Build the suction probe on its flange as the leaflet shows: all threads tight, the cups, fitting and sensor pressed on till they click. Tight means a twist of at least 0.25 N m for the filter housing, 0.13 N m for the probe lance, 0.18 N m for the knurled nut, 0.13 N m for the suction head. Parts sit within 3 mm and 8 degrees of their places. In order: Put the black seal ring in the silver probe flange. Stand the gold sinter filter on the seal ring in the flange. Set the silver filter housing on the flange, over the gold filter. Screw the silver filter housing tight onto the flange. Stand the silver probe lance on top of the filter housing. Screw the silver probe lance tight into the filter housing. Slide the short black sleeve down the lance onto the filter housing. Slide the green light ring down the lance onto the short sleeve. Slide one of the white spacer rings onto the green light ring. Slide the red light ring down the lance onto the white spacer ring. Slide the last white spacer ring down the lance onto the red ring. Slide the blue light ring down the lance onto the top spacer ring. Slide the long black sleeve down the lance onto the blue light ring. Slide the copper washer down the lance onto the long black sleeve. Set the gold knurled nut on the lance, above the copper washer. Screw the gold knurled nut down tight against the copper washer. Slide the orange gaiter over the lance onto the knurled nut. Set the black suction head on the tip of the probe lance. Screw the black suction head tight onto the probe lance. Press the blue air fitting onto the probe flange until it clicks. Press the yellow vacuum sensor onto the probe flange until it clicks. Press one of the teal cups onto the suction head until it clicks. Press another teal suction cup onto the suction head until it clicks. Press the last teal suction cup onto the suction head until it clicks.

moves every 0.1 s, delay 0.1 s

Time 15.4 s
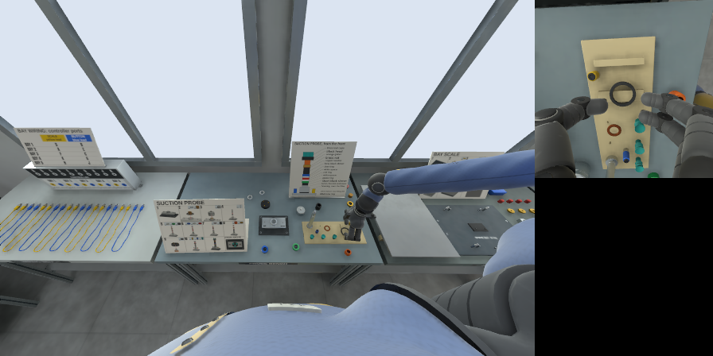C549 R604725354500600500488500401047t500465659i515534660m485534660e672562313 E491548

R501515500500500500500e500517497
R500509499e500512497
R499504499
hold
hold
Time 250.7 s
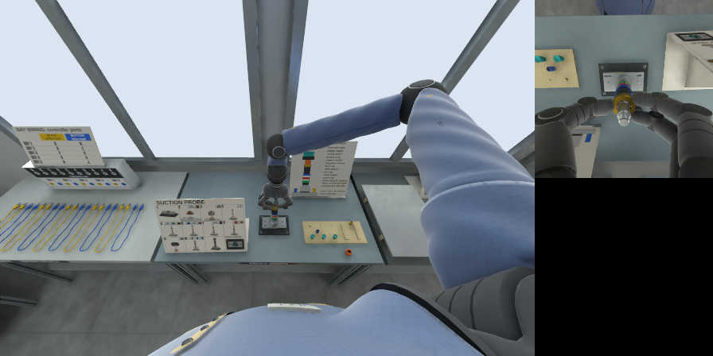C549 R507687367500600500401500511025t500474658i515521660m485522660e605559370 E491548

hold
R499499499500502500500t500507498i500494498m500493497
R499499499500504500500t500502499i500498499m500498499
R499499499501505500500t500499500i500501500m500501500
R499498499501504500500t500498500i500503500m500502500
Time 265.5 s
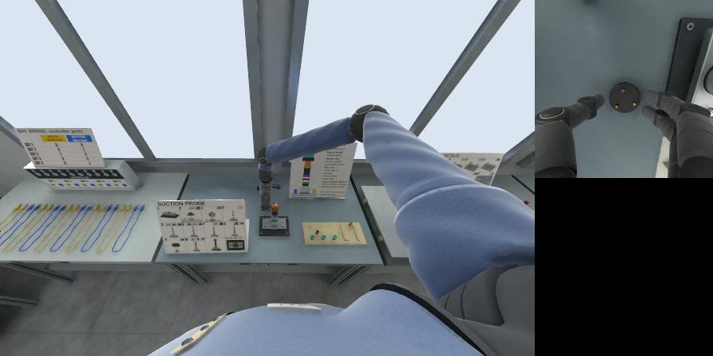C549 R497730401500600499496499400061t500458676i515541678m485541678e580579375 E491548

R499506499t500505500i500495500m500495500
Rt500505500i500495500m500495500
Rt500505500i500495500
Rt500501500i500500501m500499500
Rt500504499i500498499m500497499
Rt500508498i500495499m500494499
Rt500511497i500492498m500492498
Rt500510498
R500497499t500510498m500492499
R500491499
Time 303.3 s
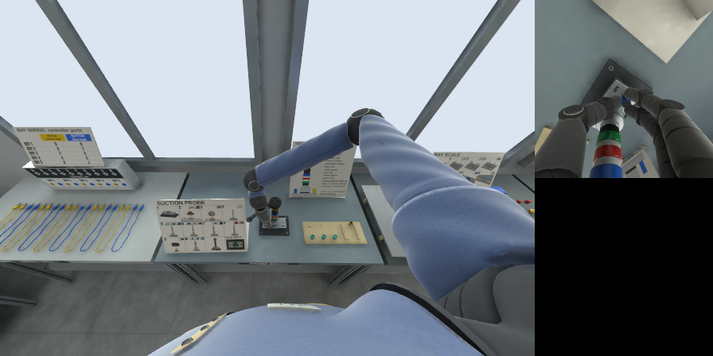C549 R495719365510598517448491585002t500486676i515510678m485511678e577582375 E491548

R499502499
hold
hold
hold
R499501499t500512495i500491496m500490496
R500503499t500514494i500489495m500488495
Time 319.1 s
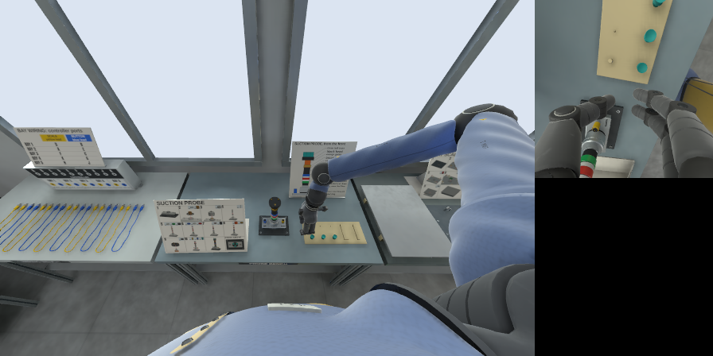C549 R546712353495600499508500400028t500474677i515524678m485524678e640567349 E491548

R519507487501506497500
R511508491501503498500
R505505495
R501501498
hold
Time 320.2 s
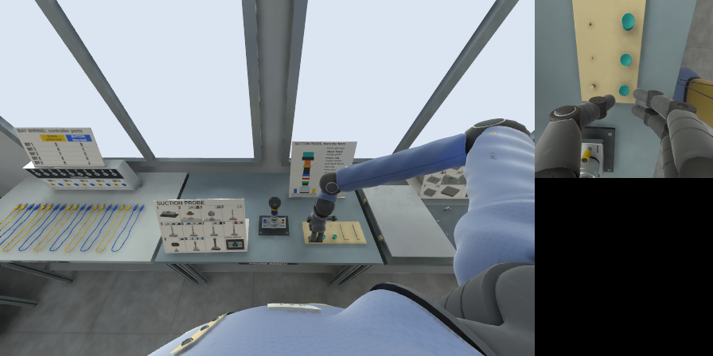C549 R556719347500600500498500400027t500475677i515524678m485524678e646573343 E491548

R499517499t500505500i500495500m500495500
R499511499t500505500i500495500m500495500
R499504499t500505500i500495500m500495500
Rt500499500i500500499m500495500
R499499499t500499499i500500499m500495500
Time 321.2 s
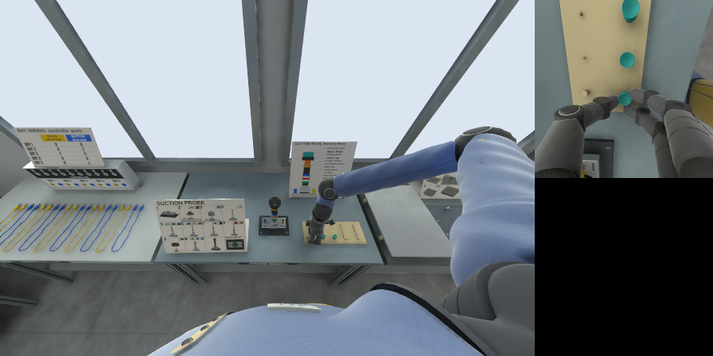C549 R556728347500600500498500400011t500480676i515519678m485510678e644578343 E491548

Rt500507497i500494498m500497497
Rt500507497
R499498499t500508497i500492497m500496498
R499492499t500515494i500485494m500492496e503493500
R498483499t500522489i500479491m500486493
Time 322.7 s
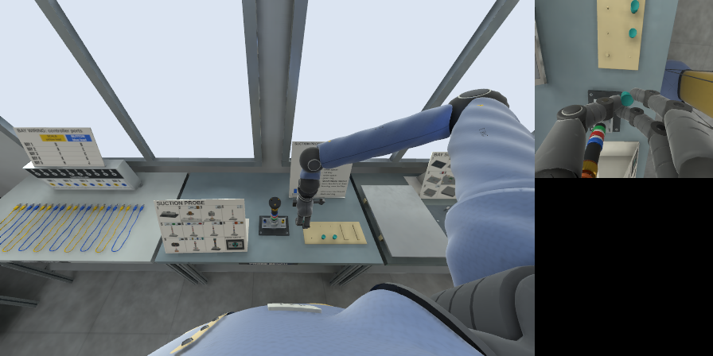C549 R536691352501600496498496400000t500487674i515519678m485497672e631558356 E491548

R465456507498499498500
R464458508498499498500
R462462509498500498500t500519491i500475489e462465518
R462467510498500499500e461459515
R463477511498500499500e464471513
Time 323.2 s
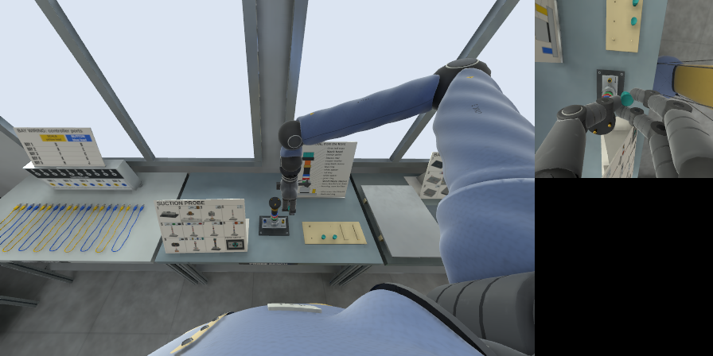C549 R518669357503600493499493400000t500487674i515519678m485497672e613543366 E491548

R468488510e471490510
R475497509499500500500
R483505506
hold
R497501500
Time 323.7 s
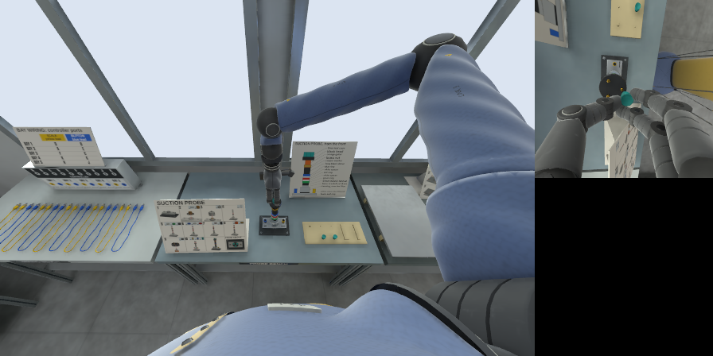C549 R504663362504599491499491400000t500487674i515519678m485497672e599535372 E491548

hold
hold
hold
hold
R504502500497500502500
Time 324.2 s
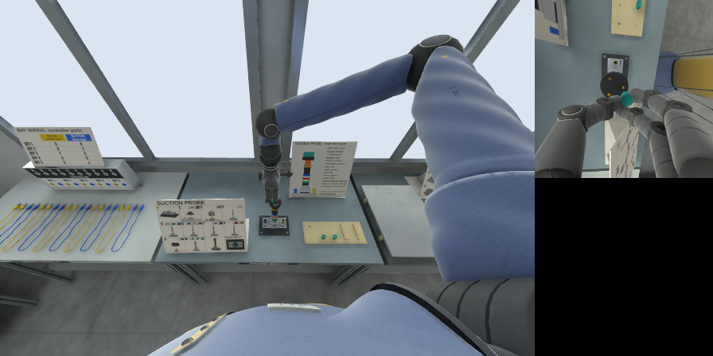C549 R503663363504600491499491400000t500487674i515519678m485497672e598536372 E491548

R509505501495500504500t500518492i500474489
R508505501496500504500
R502504500
R498503499
R497503498500500499500
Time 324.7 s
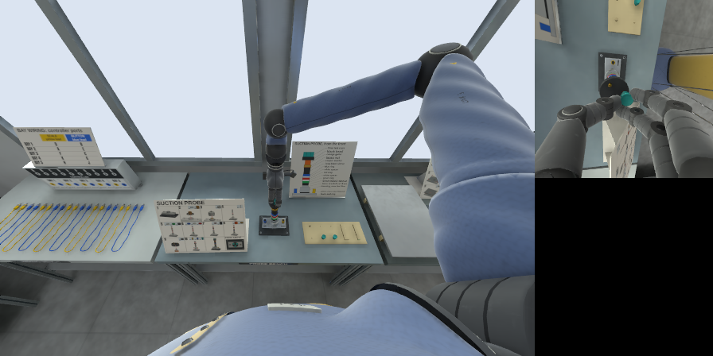C549 R505666363499599486499486401000t500486675i515519678m485497672e604539370 E491548

R498503498
R499503499
R500502499
Ri500473488
hold
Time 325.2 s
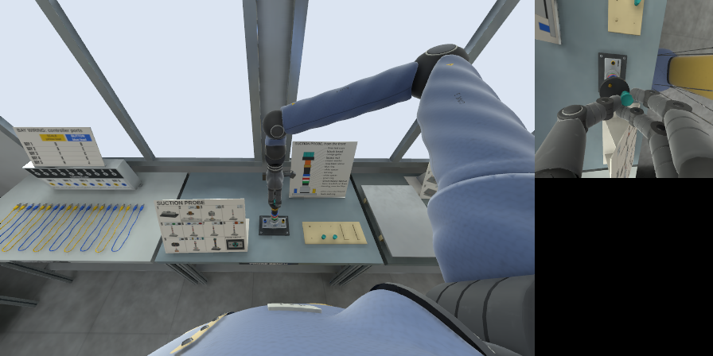C549 R506667364500599486499486401000t500487675i515519678m485497672e603540370 E491548

hold
R499503498
R499504498
R499506498
R499506498
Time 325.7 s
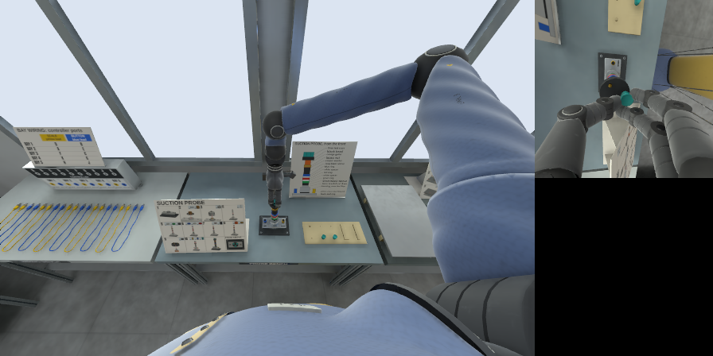C549 R506668364500599486499486401000t500487675i515519678m485497672e603540371 E491548

R499507498
R499507498
hold
hold
R499499498t500513495i500478491m500497498
R499495497t500507498i500482493m500500501
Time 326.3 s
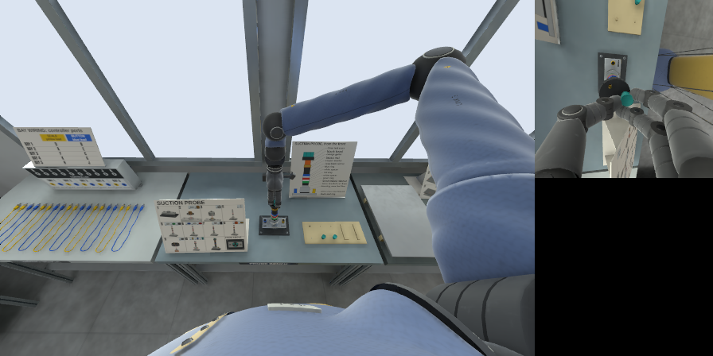C549 R505669364500599486499486401000t500487674i515519678m485497672e603541371 E491548

R499495497t500505499i500484494m500503502
R499496496t500504499i500486495m500504502
Rt500504499i500488496m500504502
Rt500504499i500490497m500504502
Ri500492497m500504502
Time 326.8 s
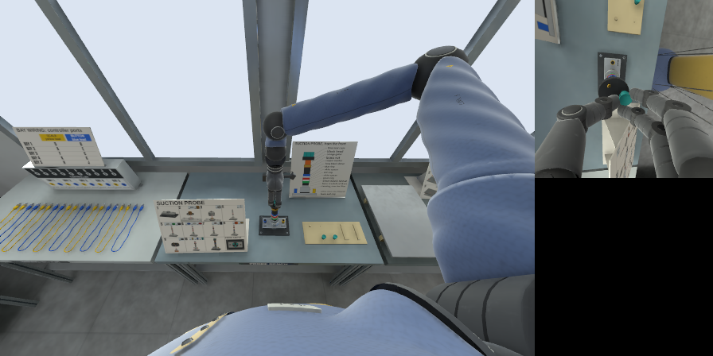C549 R505668362500599486499486401004t500483677i515517678m485501674e604540370 E491548

Rt500504498
Ri500493497
hold
Rt500503499i500495498m500501500
R499499499t500501500i500498499m500501500
Rt500499500i500501500
Rt500498500i500502500m500502500
Rt500496500i500503500m500503500
Rt500496500i500504500m500505500
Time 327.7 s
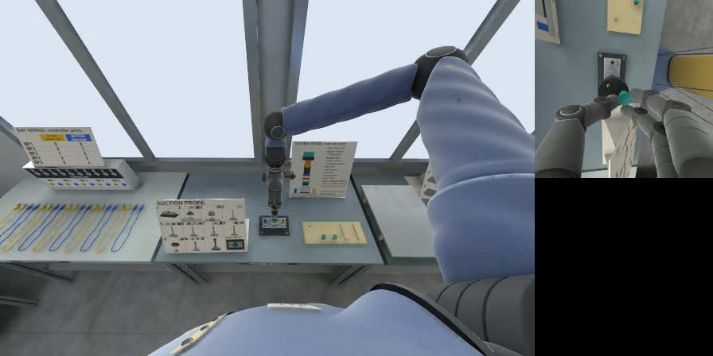C549 R505668363500599486499486401010t500481677i515519678m485506676e604540370 E491548

R499496499t500493500i500507500m500515501e503497499
R499490499i500504500m500515502e502493499
R500485498t500496500i500501500e504490498
R507483498i500500499m500507501
R516486497
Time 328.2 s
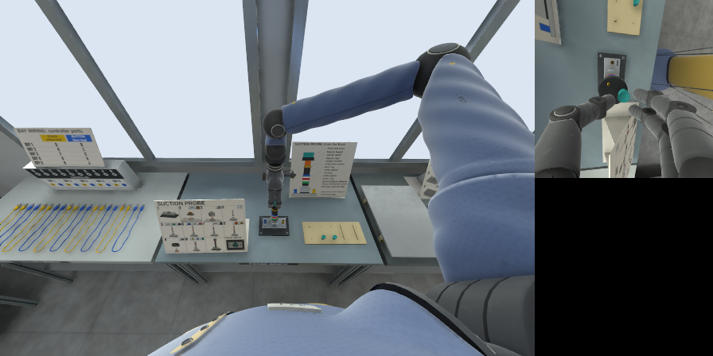C549 R506666363500599486499486401027t500474677i515524678m485520678e604538370 E491548

R528495496501500500500t500501500
R538508493502500500500
R544518491503500500500i500500501m500501500
R543523489503500500500e541513479
R541528488e535515480
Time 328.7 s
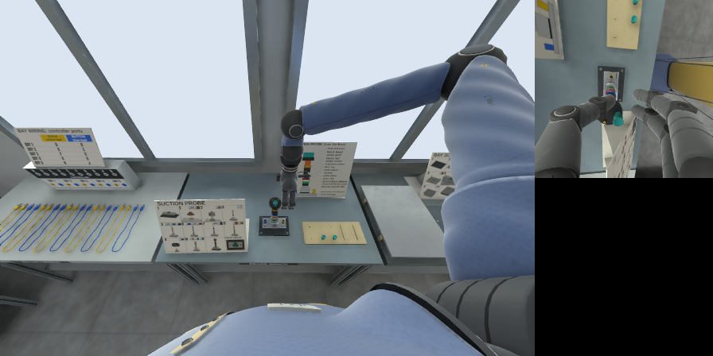C549 R522666361500599488499488401027t500474677i515524678m485524678e620539363 E491548

R538531488502500499500
R535533488503500500500
R534535486503500500500
R534536486503500500500
R533537486503500500500
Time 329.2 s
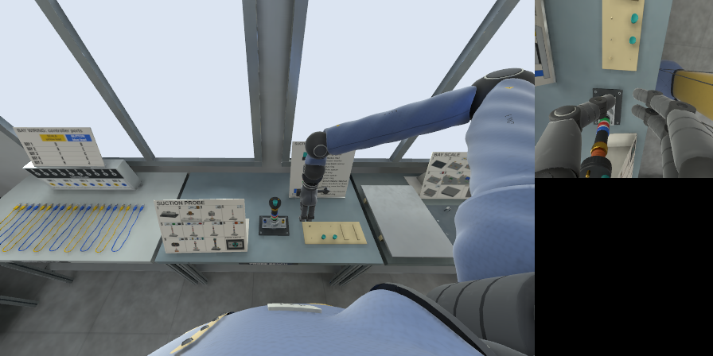C549 R542683355500600492499492400027t500475677i515524678m485524678e637548352 E491548

R533538487503500500500e526520477
R532537488503500500500
R531535490503500500500
R530534490503500500500
R527528493503500500500e526523471
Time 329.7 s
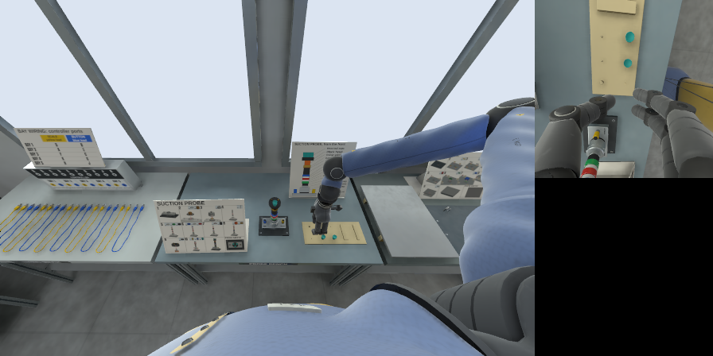C549 R559704349500600496500496400027t500475677i515524678m485524678e649560341 E491548

R523522494503500500500e523522472
R517517496
R512512498
R506505499
hold
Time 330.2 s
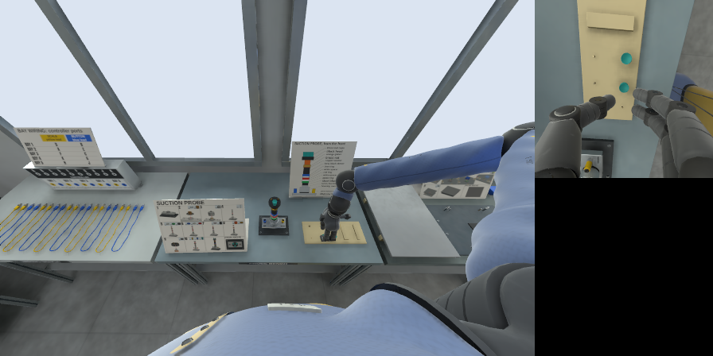C549 R570715347500600500500500400027t500475677i515524678m485524678e658568331 E491548

R499499499
hold
hold
hold
R498507499
R498516499t500504500i500495500m500496500
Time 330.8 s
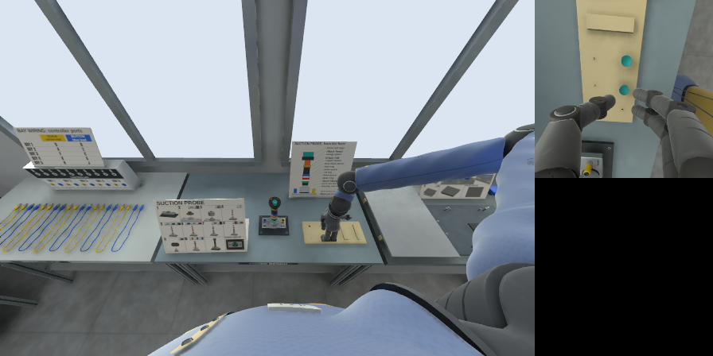C549 R571716347500600500500500400027t500475677i515524678m485524678e659568330 E491548

R498522499t500505500i500494500m500495500
R499522499t500505500m500495500
R499517498t500505500i500494500m500495500
R499511499t500505500i500494500m500495500
R499504499t500501500i500499500m500495500
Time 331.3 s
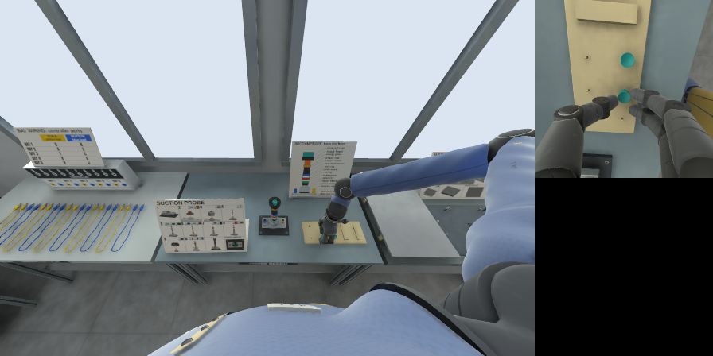C549 R571726347500600500500500400017t500480677i515518678m485519678e656574332 E491548

Rt500499500m500495500
R499499499m500495500
Rm500495500
Rm500495500
Rm500494500
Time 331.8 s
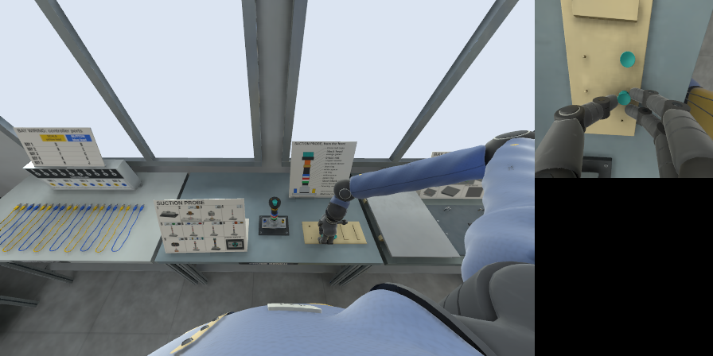C549 R571728347500600500500500400013t500480677i515518679m485512678e655575333 E491548

Rt500504499i500496499m500499499
Rt500507498i500494498m500498498
Rt500509496i500492497m500497497
Rt500507497
R499497499t500509496i500489496m500495498
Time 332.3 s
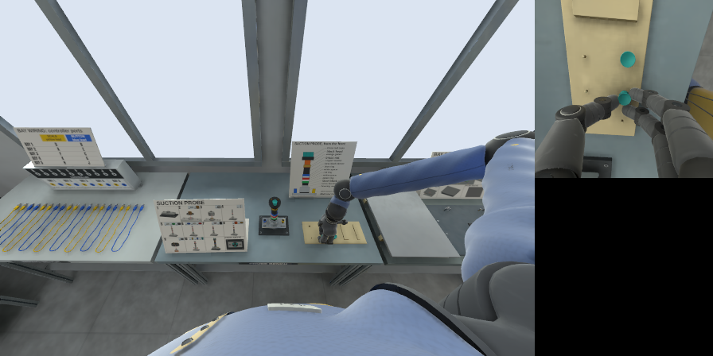C549 R571728347500600500500500400008t500482676i515517679m485507677e655575333 E491548

R499491499t500516493i500482493m500491496
R498483500t500523489i500476490m500486493e504490498
R491476503500504500500e499488503
R482471508499510500500i500475489m500492496e494488509
R475465513499515499500i500474488e487488516
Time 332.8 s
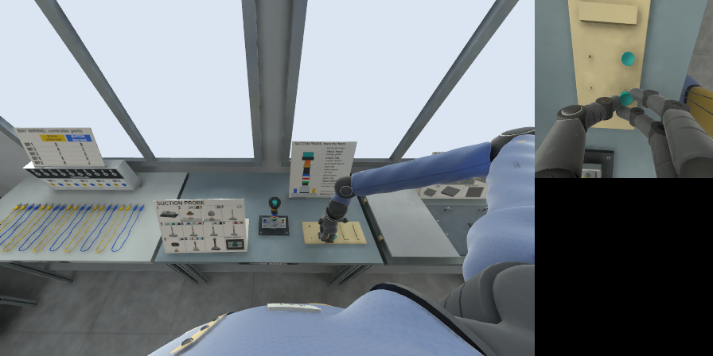C549 R569722348500600500498500400000t500486675i515518679m485498672e656572333 E491548

R470460517498517499500i500473488e484484520
R467458518498519499500
R467456520498520499500
R467457520498520499500
R466457520498521499500e479481521
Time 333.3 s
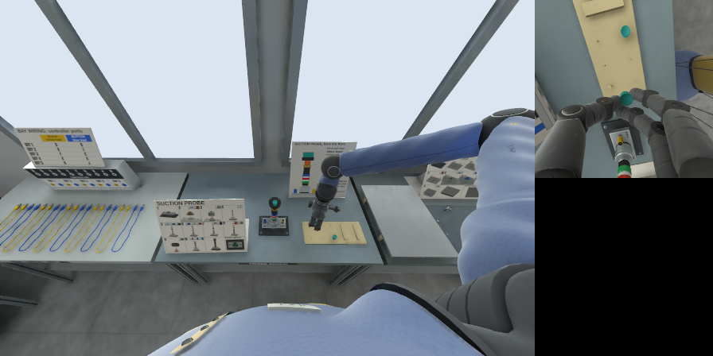C549 R555702356500600498467498406000t500486675i515518679m485497672e647564343 E491548

R465458519498520500500e477481520
R465458519498520500500e477480519
R464458518497520500500
R462459518498520500500
R460461516498520500500
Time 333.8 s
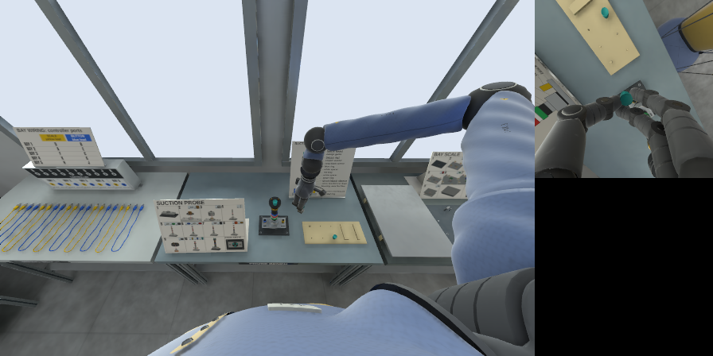C549 R537680367498600495434495425000t500486675i515518679m485497672e635553353 E491548

R458464513498520500500e470476519
R455468510498520501500e465469519
R454473506499519501500e467477517
R457484500499516501500t500520491i500472487e473495514
R463493496499513501500e476503512
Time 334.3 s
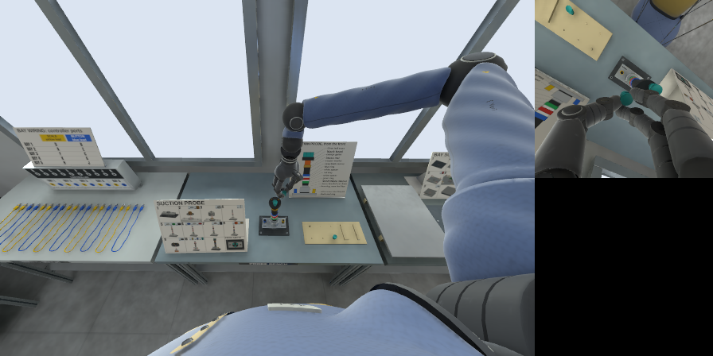C549 R515663374495600493412493453000t500486675i515518679m485497672e618541363 E491548

R474502495499509501500
R483506496500505501500
R491505497
R496501497
hold
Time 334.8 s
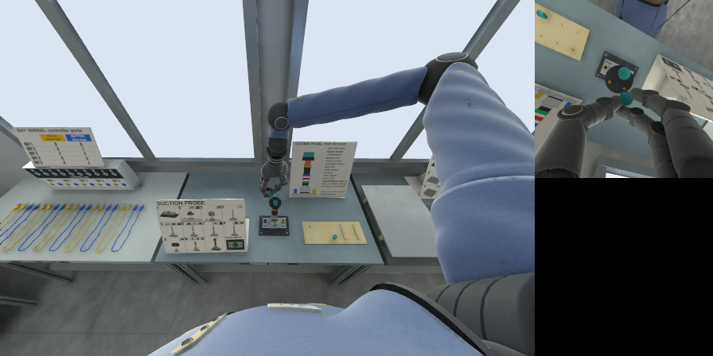C549 R503663373493600493406491467000t500486675i515518679m485497672e609543368 E491548

hold
R499499499
hold
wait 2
R501502495500500503500
R503505492500500505500
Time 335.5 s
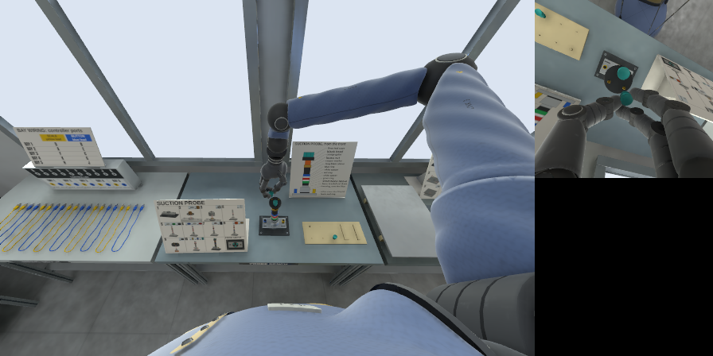C549 R503664373493599493406491467000t500486675i515518679m485497672e609543368 E491548

R504506493t500519491i500471486
R501504496
R498503498
R497503499
R498503499
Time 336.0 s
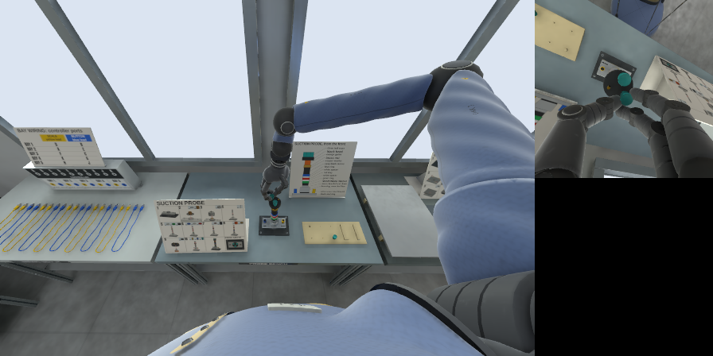C549 R503666371489599493407487467000t500486675i515518679m485497672e614547366 E491548

R500503499
hold
hold
hold
R499503499
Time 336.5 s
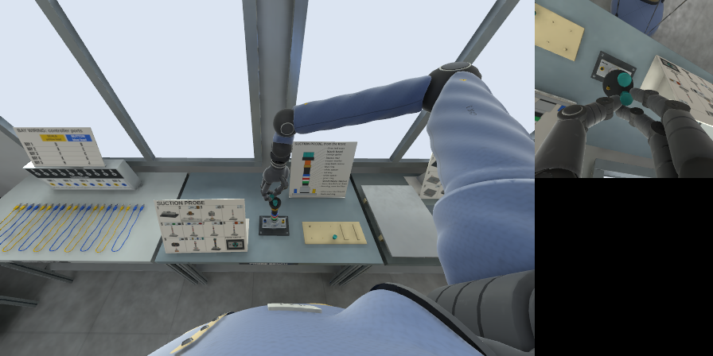C549 R504668371489599493407487467000t500486675i515518679m485497672e614548366 E491548

R499504499
R499506498
R499507498t500518492
R499507499
R499507499
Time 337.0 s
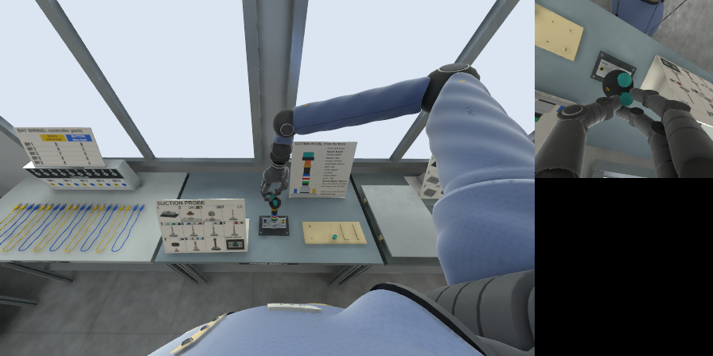C549 R504669371489599493407487467000t500486675i515518678m485497672e614548367 E491548

hold
hold
R499500498t500515494i500474488m500495498
R498495498t500510497i500478491m500499500
R498495498t500506498i500481492m500502501
R498496498t500505498i500484493m500504502
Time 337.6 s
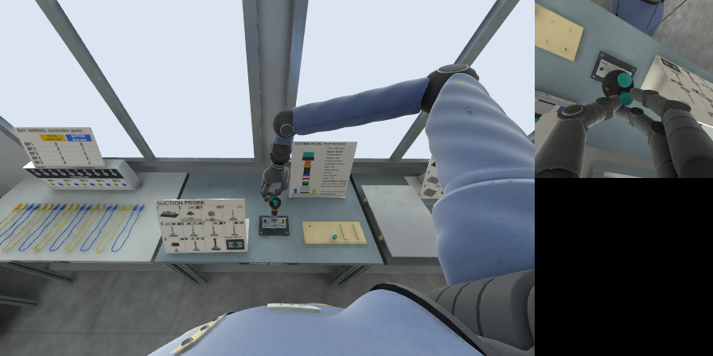C549 R504669371489599493407487467000t500485676i515518678m485497672e613549366 E491548

Rt500505498i500486494m500505502
Rt500504498i500488495m500505502
Rt500504499i500489496m500504502
Ri500490497m500503502
Rt500504499i500491497
